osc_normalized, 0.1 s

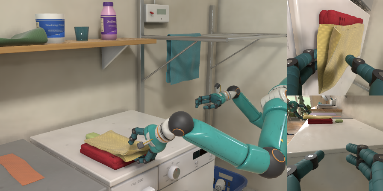R 472 150 922, 20 96 -17, 98 -19 8, 39, tips 0 -28 145, 12 28 146, -12 28 147. L 337 735 907, 82 -1 -58, 58 2 82, 37, tips 0 28 145, 12 -26 147, -12 -26 146. Camera -362 1394 1317, 69 -69 -23, -71 -71 0

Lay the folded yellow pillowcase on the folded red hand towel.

[0.000, 0.000, 0.000, 0.000, 0.000, 0.000, 0.38, 0.000, 0.000, 0.000, 0.000, 0.000, 0.000, 0.000, 0.000, 0.000, -0.003, -0.002, 0.003, 0.000, 0.000, 0.000, 0.35, 0.000, 0.000, 0.000, 0.000, 0.000, 0.000, 0.000, 0.000, 0.000]
